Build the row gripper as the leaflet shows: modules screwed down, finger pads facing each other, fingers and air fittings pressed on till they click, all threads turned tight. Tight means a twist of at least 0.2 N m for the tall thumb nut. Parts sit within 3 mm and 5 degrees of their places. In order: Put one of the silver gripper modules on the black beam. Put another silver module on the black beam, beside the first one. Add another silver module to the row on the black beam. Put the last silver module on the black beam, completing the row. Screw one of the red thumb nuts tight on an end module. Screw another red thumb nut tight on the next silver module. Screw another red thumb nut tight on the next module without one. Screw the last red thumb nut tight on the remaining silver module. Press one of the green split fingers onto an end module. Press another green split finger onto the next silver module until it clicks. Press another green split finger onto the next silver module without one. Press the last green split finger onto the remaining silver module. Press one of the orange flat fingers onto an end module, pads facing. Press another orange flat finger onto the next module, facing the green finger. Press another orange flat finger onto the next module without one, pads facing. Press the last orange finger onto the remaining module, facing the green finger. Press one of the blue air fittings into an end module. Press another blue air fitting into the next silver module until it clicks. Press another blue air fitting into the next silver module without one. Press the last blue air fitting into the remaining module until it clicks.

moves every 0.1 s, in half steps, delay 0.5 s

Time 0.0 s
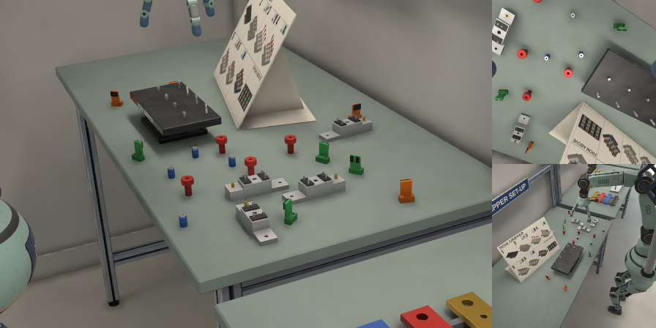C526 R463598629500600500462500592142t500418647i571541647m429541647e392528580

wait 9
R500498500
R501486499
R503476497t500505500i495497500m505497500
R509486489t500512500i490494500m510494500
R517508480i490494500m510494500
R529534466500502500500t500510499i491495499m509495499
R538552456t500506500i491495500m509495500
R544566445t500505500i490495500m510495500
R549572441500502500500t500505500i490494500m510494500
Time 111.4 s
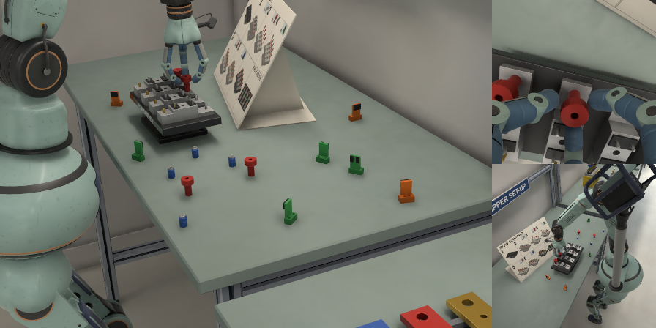C526 R455650692500600500535500406032t500476647i521512646m479512647e412529646

R500500500500384500500
R500500500500384500500
R500500500500384500500
R500500500500384500500
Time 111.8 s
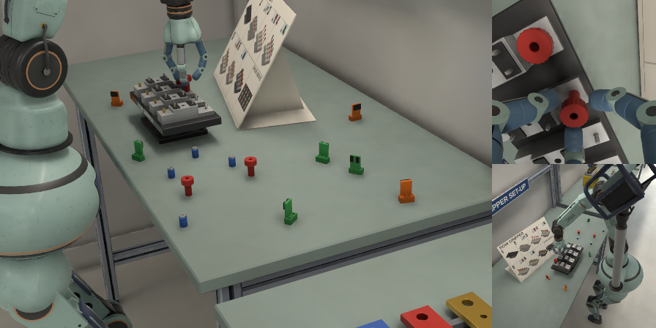C526 R455650692500600500594500467032t500476647i521512646m479512647e412529646

R500500500500384500500
R500500500500384500500
R500500500500384500500
R500500500499384499500
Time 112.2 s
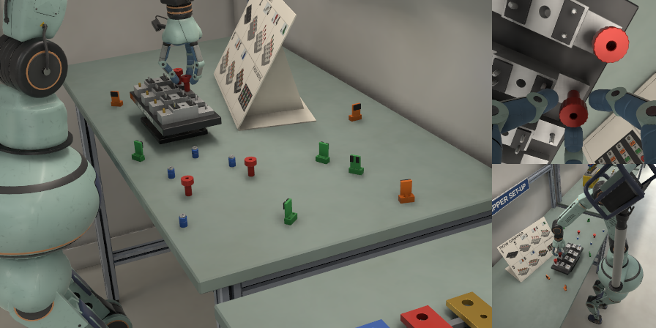C526 R455650692500600500586500551033t500475647i521512646m479512647e412529646

R500500500499384499500
R500500500500382500500
R500500500500384500500
R500500500500384500500
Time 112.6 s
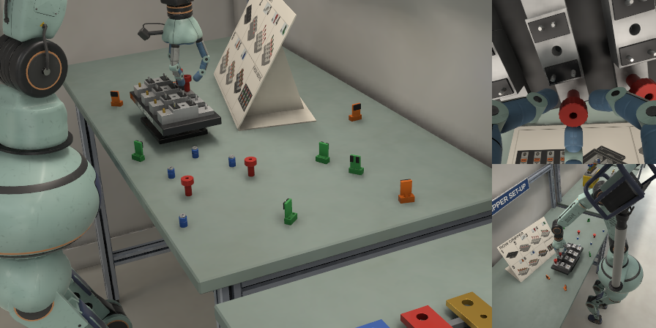C526 R455650692499600500516500599033t500475647i521512646m479512647e412529646

R500500500500384500500
R500500500500384500500
R500500500499384499500
R500500500499388499500t500506500i497498501m505498500
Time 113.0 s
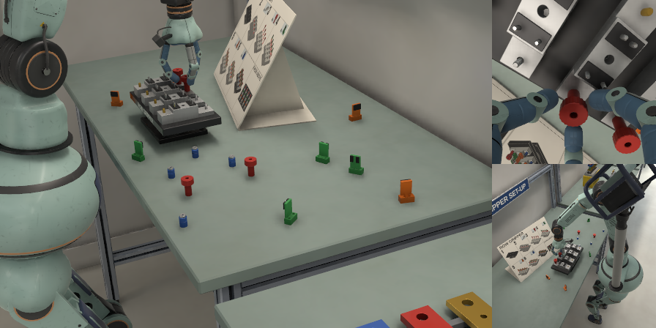C526 R455650692500600500434500576033t500475647i521512646m479512647e412529646

R500500500500402500500
R500500500500422500500t500506500i496498500m505498500
R500500500500458500500t500506500i495497500m505497500
R500500500500492500500t500501500i495497500m501499500
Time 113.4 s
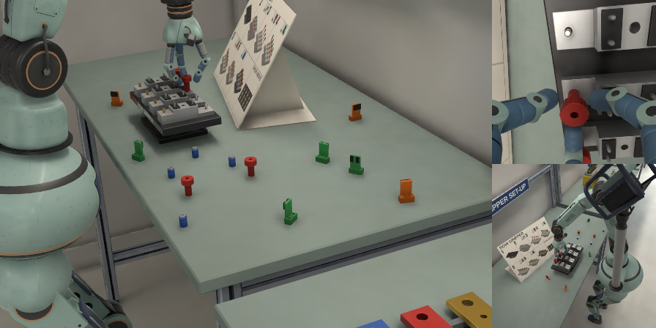C526 R455650692500600500400500498033t500475647i521512646m479512647e412529646

R500500500500530500500t500504498i496497498m504497498
R500500500500562500500t500509495i489494494m511494494
R500502500500588500500t500514493i484491490m516490490
R500500500500606500500t500512494i486493492m514492492
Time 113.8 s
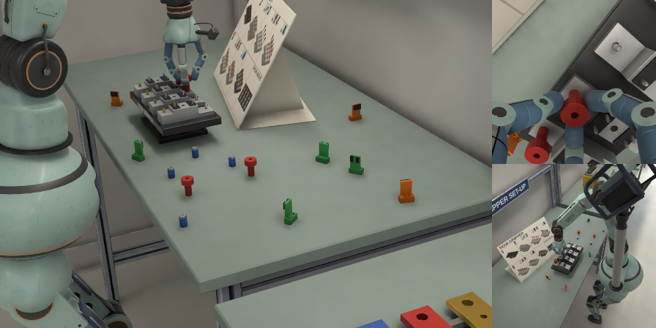C526 R455650692500600500417500445024t500481647i518510647m483510647e412529646

R500500500500614500500i485492492m515491492
R500500500500616500500t500513494i483491491m516490491
R500498500500616500500t500514493i482491490m517490490
R500500500500616500500
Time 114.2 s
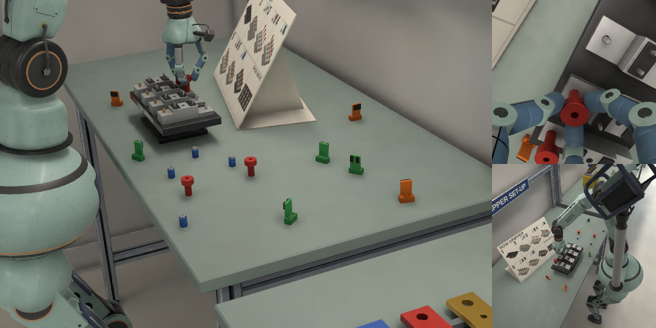C526 R455650692500600499401500483021t500482646i516509647m484509646e412529646

R500500500500616500500
R500498500500616500500
R499498501500618500500
R499500501501618499500
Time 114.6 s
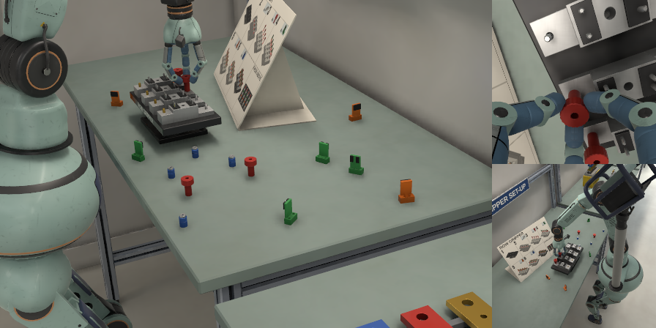C526 R455650692500600499423500564020t500483646i516509646m485509646e412529646

R500500500501616499500
R500498500500616500500
R501500501501616501500
R501500501501616501500
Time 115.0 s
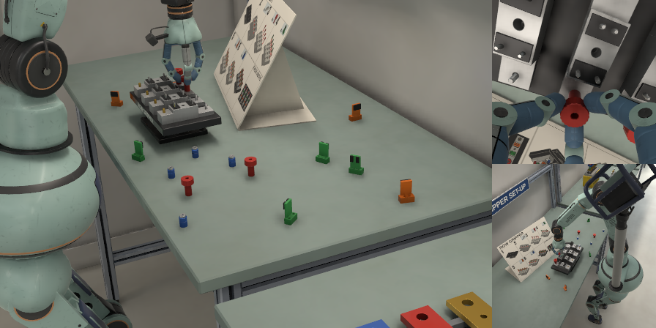C526 R455650692500600499500501600020t500483646i516509646m485509646e412529646

R500498500500616500500
R501500501500618500500
R501500501500616500500
R500498500500616500500
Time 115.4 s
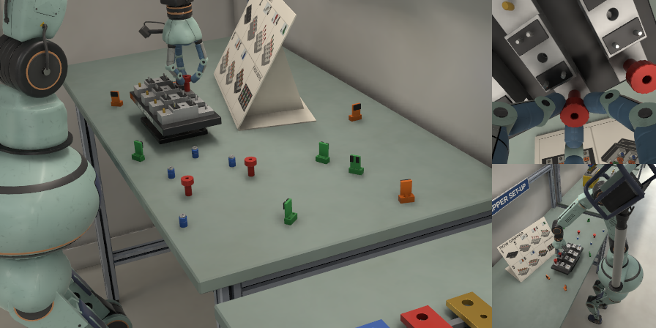C526 R455651692500600500576500564020t500482646i516509646m485509646e412529646

R500500500500618500500
R500500500500618500500
R500500500500616500500
R500500500500616500500
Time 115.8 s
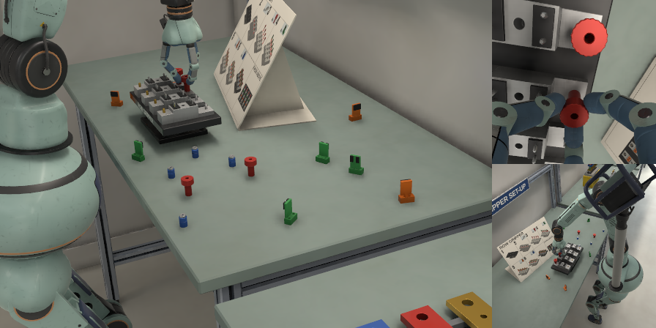C526 R455651692500600500599500483020t500482646i516509646m484509646e412529646

R500500500500618500500
R500500500499612499500t500510495i487492493m513492493
R500500500499596499500t500504499i496497498m505497498
R500500500500576500500t500499500i501501500m499501500
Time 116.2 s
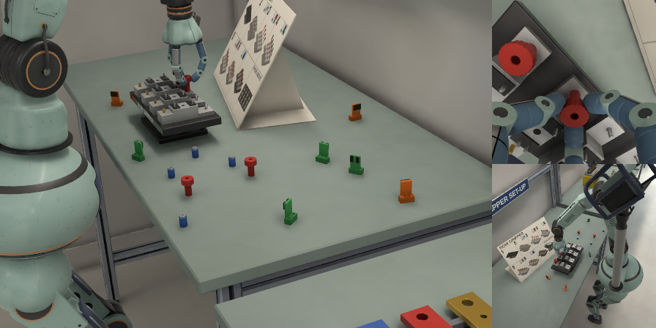C526 R455651692500600500550500414020t500483646i516509646m484509646e412529646

R500500500500544500500t500497500i502502500m497502500
Rt500495500i503503500m496502500
R500500500
hold
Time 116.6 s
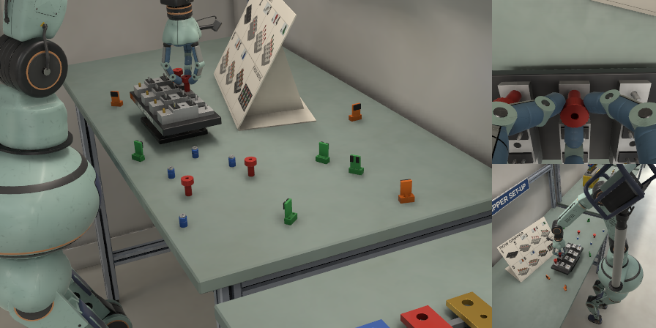C526 R455651692500600500471500404021t500482646i516509646m484509646e412529646

R500500500500494500500i502500500
R500500500500470500500t500499500i501500500m499501500
R500500500500440500500
R501500499500412500500
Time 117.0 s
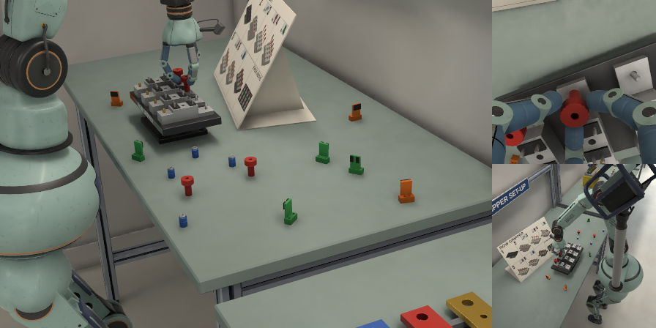C526 R455651692500600500453500412029t500477647i519512646m481511646e412529646

R501500499500394500500m499501500
R500500500500386500500
R500500500500382500500
R500500500500384500500
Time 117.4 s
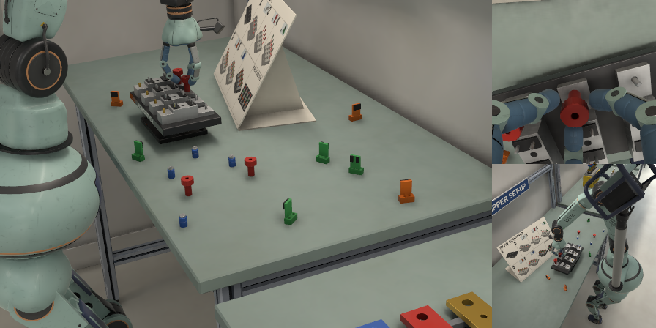C526 R455651692500600500475500403031t500476647i521512647m480512646e412529646

R500500500500384500500
R500500500500384500500
R500500500500384500500
R500500500500384500500
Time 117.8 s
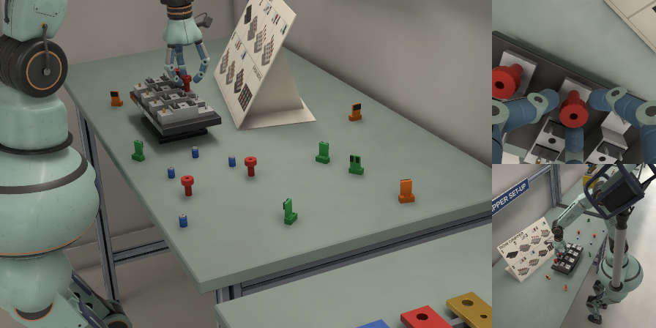C526 R455651692500600500555500416032t500476647i521512647m479512646e412529646

R500500500500382500500
R500500500499384501500
R500500500499384501500
R500500500500384500500
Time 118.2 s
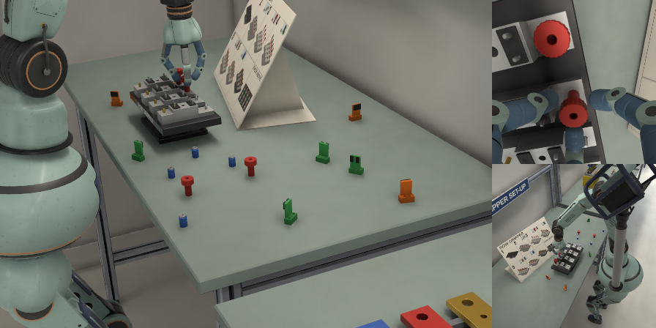C526 R455651692500600500599500488032t500476647i521512647m479512646e412529646

R500500500500384500500
R500500500500384500500
R500500500500384500500
R500500500500382500500
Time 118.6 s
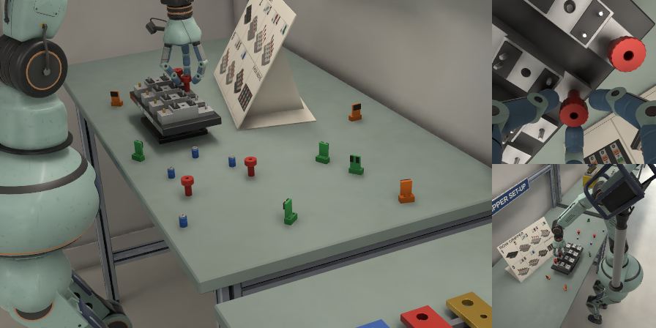C526 R455651692500600500573500569032t500476647i521512647m479512646e412529646

R500500500500384500500
R500500500499386499500
R500500500499384499500
R499500501500384500500i501500500
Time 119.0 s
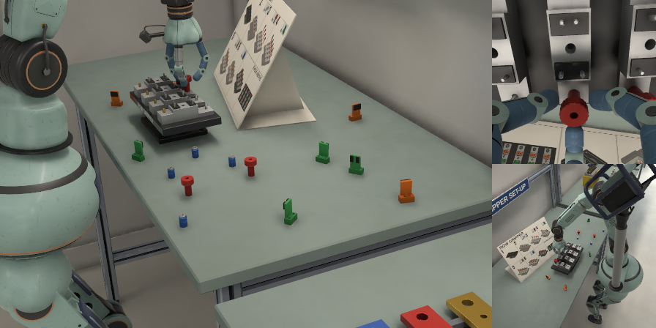C526 R455651692500600500494500600032t500476647i521512647m479512646e412529646

R500500500500384500500
R500500500500384500500
R500500500500386500500t500505500i496498500m503498500
R500500500500402500500i496498500
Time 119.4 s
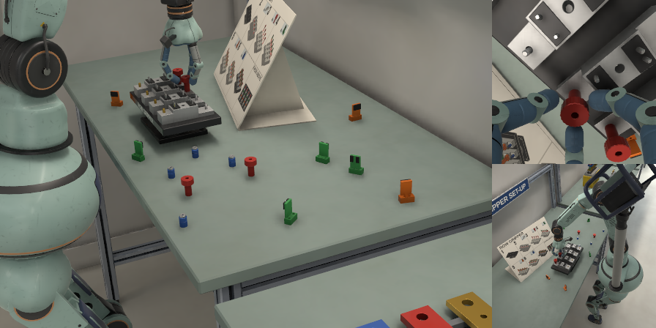C526 R455651692500600500420500559032t500476647i520512646m479512646e412529646

R500500500500424500500t500505500i496498500m503498500
R500500500500458500500t500505500i496498500m504498500
R500500500500492500500t500501500i500499500m503498500
R500500500500530500500i501500500m504498501
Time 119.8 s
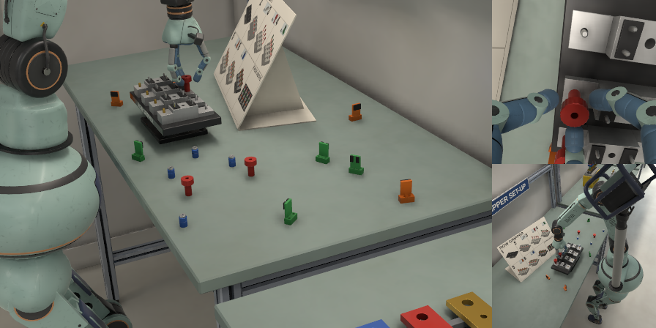C526 R455651692500600500403500477031t500477647i520512646m479512646e412529646

R499500499500562500500t500505498i495497498m504498498
R500500500500588500500t500511495i487493494m510494494
R500502500500608500500t500516492i482490490m515490490
R500500500500614500500t500516492i483490490m515489490
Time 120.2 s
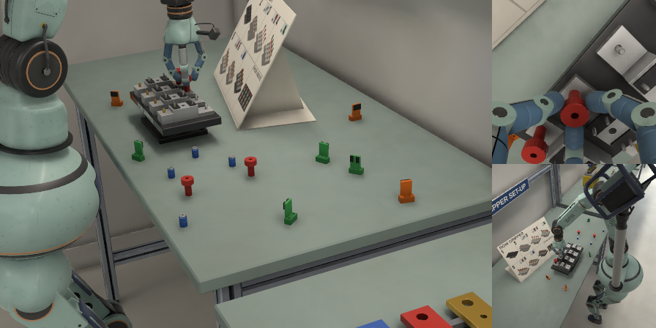C526 R455650692500600500416500446024t500481647i517511647m483510647e412529646

R500500500500616500500t500515493m514489491
R500500500500616500500
R500498500500618500500
R500500500500616500500t500514493
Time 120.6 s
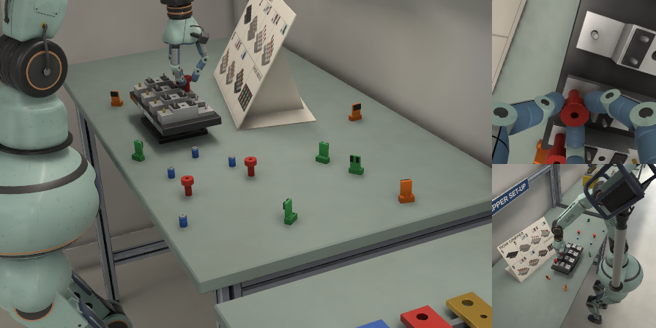C526 R455651692500600500400500504020t500482646i516509646m485510646e412529646

R500500500500616500500
R500498500500616500500
R500500500500616500500i484491491m513488491
R500500500501616499500
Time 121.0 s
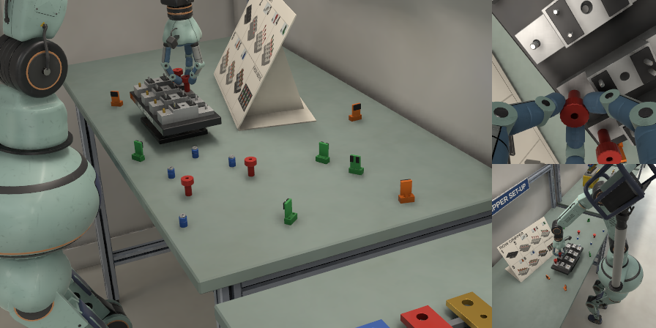C526 R455651692500600500439500579020t500483646i516509646m485510646e412529646

R500500500501616499500
R500500500501616501500
R500500500501618501500
R500500500500618500500
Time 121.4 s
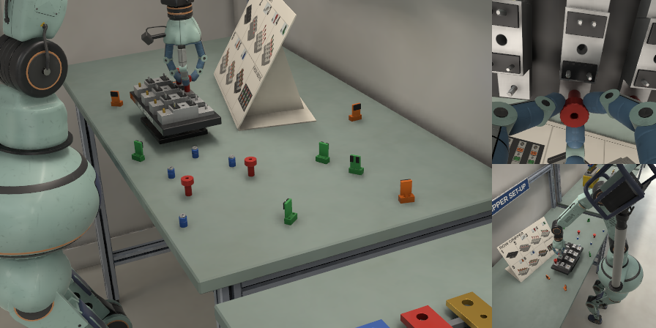C526 R455651692500600499521501598020t500483646i516509646m485510646e412529646

R500500500500616500500
R500500500500616500500
R500500500500616500500
R500500500500616500500
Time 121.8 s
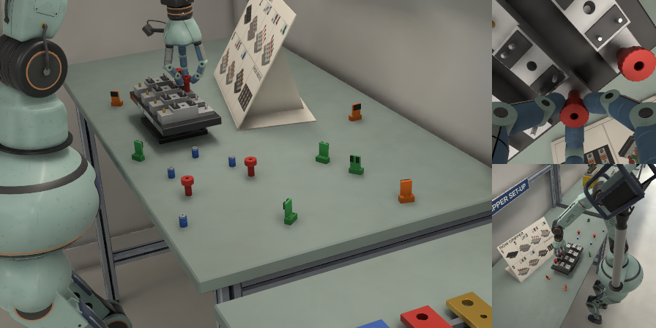C526 R455651692500600500589500546020t500482646i516509646m485509645e412529646

R500500500500618500500
R500500500500618500500
R500500500500616500500
R500500500500616500500
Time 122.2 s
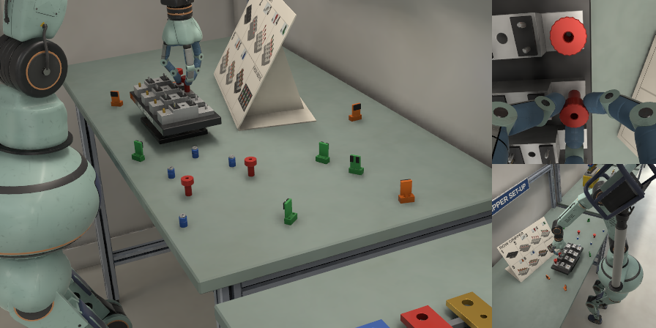C526 R455651692500600500593500462020t500482646i516509646m485509645e412529646

R500500500500614500500t500511495i488492494m510491494
R500500500499598499500t500504498i496497498m503497498
R500500500499576499500t500499500i501501500m499500500
R500500500500544500500t500497500i503502500m497501500
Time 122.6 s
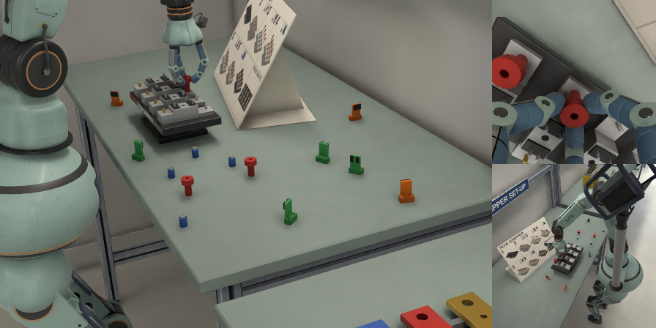C526 R455651692500600500530500405020t500482646i516509646m485509645e412529646

Rt500496500i504502500m496502500
hold
Rt500497500i501501500m498501500
R500500500500494500500i501501500
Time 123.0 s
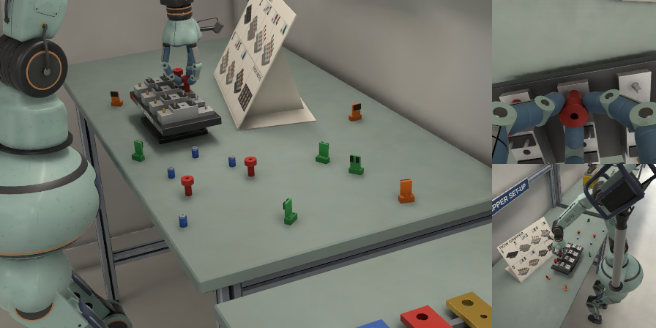C526 R455651692500600500459500409022t500481647i517509646m484510646e412529646

R500500500500470500500
R500500500500440500500m499501501
R500500500500412500500
R500500500500394500500
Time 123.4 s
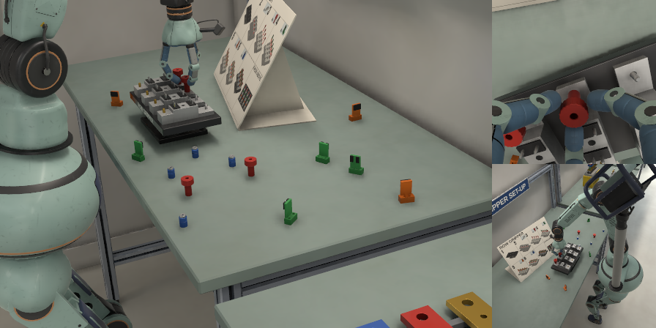C526 R455651692500600500453500412029t500477647i520511646m481511646e412529646

R500500500500384500500
R500500500500384500500m499502500
R500500500500382500500t500499500m499501500
R500500500500382500500
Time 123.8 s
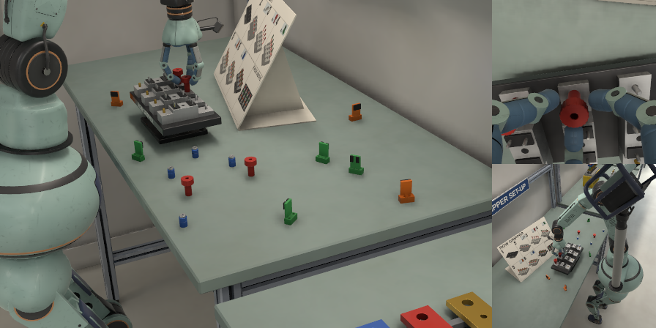C526 R455651692500600500492500400031t500476647i520512646m480512646e412529646

R500500500500382500500
R500500500500384500500
R500500500500384500500
R500500500500384500500
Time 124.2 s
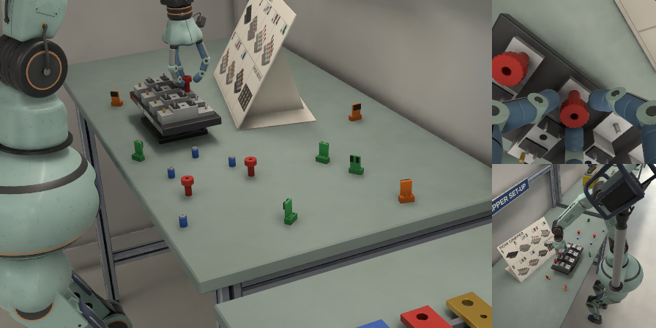C526 R455651692500600500571500430032t500476647i520512646m480512646e412529646

R500500500500384500500
R500500500500384500500
R500500500500384500500
R500500500500382500500
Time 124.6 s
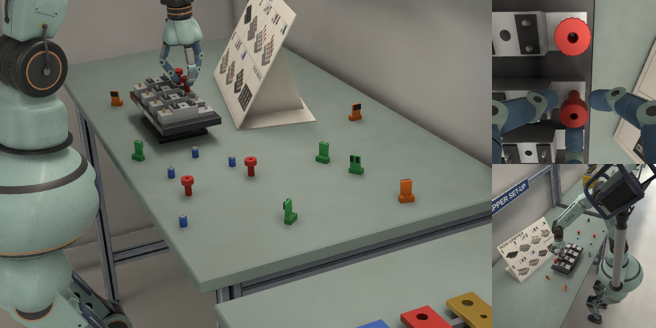C526 R455651692500600500600500509032t500476647i520512646m479512646e412529646

R500500500499382499500
R500500500499384499500
R500500500500384500500
R500500500500384500500
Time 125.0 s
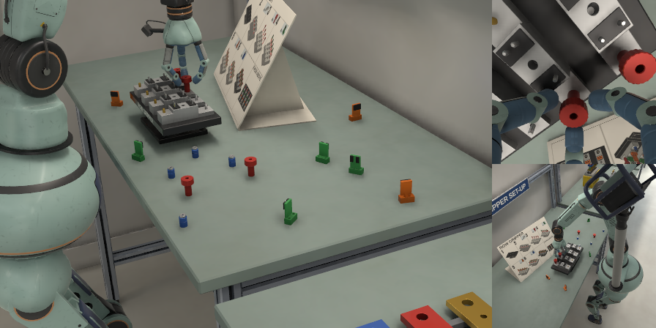C526 R455651692500600500557500582032t500476646i520512646m479512646e412529646

R500500500500384500500
R500500500500384500500
R500502500499384499500i502500501
R500500500499384499500
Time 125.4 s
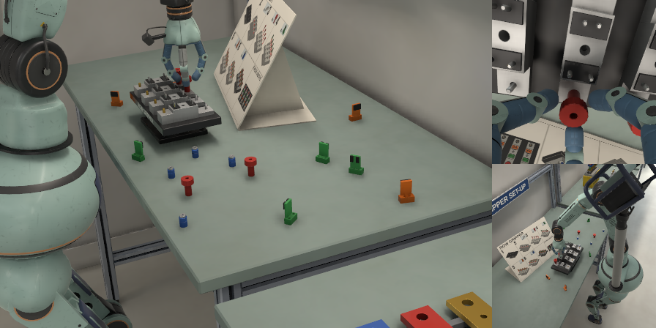C526 R455651692500600500473500596032t500476646i520512646m479512646e412529646

R500500500500384500500
R500500500500386500500t500505500i497498501m504498500
R500502500500402500500
R500502500500424500500t500505500i496497500m504498500
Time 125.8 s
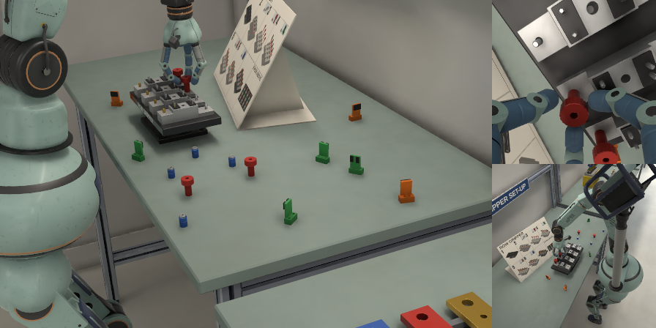C526 R455651692500600500409500541032t500476646i520512646m479512646e412529646

R500502500500456500500t500505500i495497499m504497500
Rt500505500i495497499m504497500
R500502500500500500500t500501500i498499500m500499500
Rt500509496i488493494m511494494
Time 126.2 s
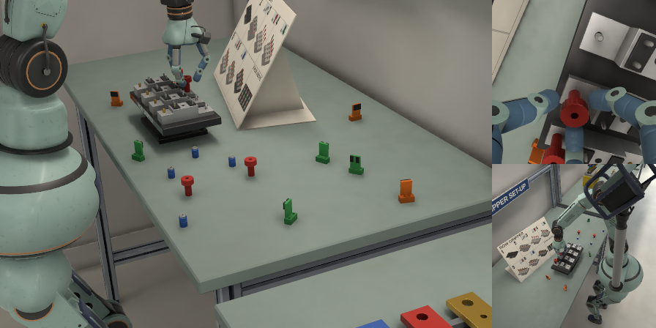C526 R455651692500600500408500461027t500479647i519511647m482511646e412529646

Rt500517490i478487485m521488486
Rt500523486i471483479m528484480
R500500500500504500500t500519489i476485483m524487484
R500498500500526500500t500515493i481488488m519489489
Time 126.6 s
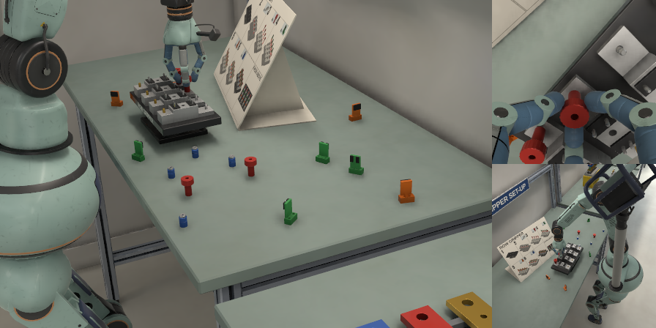C526 R455651692500600500417500444022t500482647i517510647m483510647e413529646

R500498500500552500500
R500500500500578500500i480488488
R500500500500600500500
R500500500500610500500t500517491i477487486m521487487
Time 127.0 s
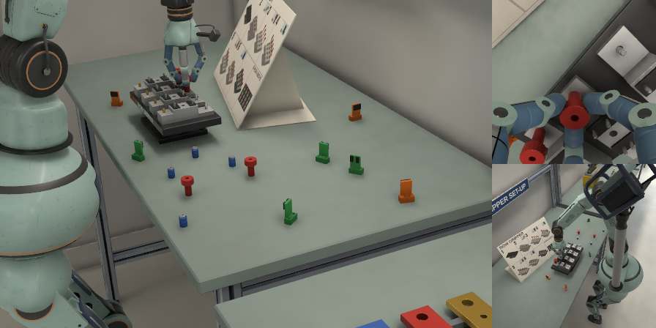C526 R455651692500600500416500446019t500483646i515509646m485509646e413529646

R500500500500610500500t500520489i475486483m524486484
R500498500500610500500t500522487i472485480m526485481
R500498500500612500500m526485482
R500500500500612500500
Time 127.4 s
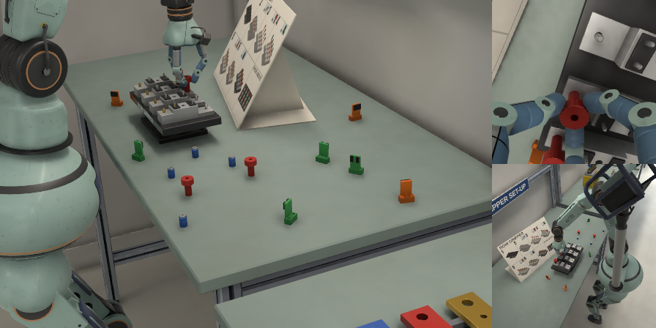C526 R455651692500600500400500498019t500483646i516509646m485509646e413529646

R500498500500612500500t500521488
R499498501500610500500
R499498501500612500500
R500498500500612500500
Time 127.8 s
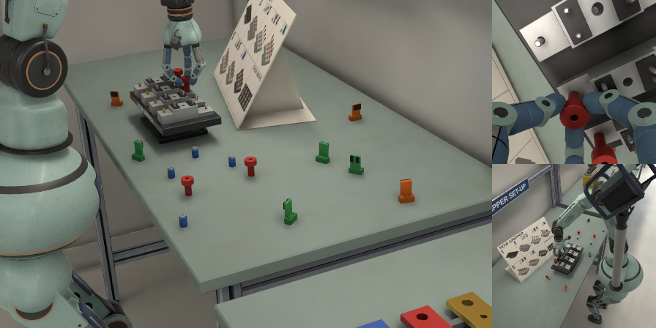C526 R455651692500600500431500572019t500483646i515509646m485509645e413529646

R500498500500610500500
R500498500501610499500
R501498501501610499500
R501498501500612500500
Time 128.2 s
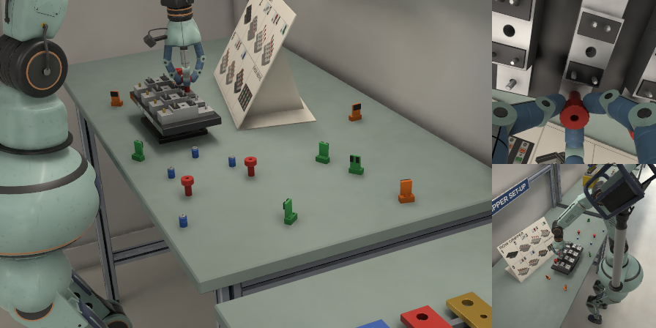C526 R455652692500600500507500600019t500483646i515509646m485509646e413529646

R501498501501612501500
R501498501500612500500
R500498500500608500500
R501498501500590500500
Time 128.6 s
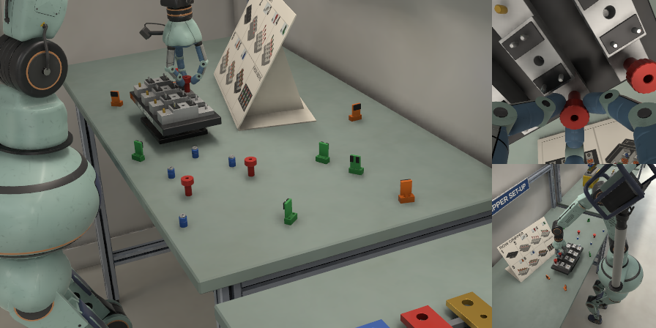C526 R455652692500600500578500562019t500483646i515509646m485509646e413529646

R501498501501572499500i471487481m524482482
R501498501501564499500
R501498501500558500500i469490481m521480483
R503498503500544500500
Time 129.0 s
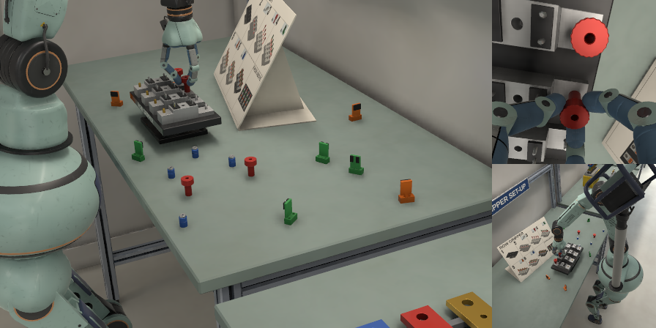C526 R455652692500600500599500484019t500483646i517507646m487511645e413529646

R501498501500528500500i468493481m519477483
R500498500500522500500i469495482m520475482
R499498499500520500500
R499498499500520500500i469497482m519472481
